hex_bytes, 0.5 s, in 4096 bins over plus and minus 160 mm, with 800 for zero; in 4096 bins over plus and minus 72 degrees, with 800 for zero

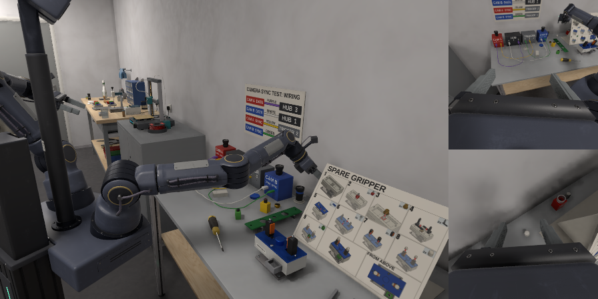R 394 460 1086, 73 69 0, 0 1 -100, 66. L -634 213 1263, 87 43 23, 23 5 -97, 110. Base. Camera 1497, 0 30 95, 100 0 0

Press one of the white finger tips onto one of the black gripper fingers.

4C27F8AFF8008008006658007FD802800800800000800800800
